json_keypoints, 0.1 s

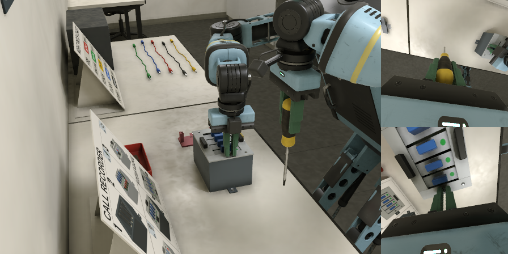R 477 83 118, 1 -1 -100, -100 10 -1, 8. L 435 313 312, -1 0 -100, 1 -100 0, 29. Base. Camera 794 965 702, -20 -85 -48, -97 25 -4
{"right": {"points": [476.3, 83.8, 238.1, 490.9, 81.4, 118.2, 463.5, 84.1, 118.0]}, "left": {"points": [436.1, 312.9, 432.2, 435.7, 288.5, 312.2, 435.3, 337.3, 312.2]}, "base": [0.0, 0.0, 0.000]}

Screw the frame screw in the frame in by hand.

{"right": {"points": [475.3, 84.8, 238.1, 488.6, 77.8, 118.4, 465.6, 88.5, 117.9]}, "left": {"points": [436.1, 312.9, 432.5, 435.5, 302.8, 312.5, 435.3, 322.8, 312.5]}, "base": [0.1, 0.0, 0.000]}
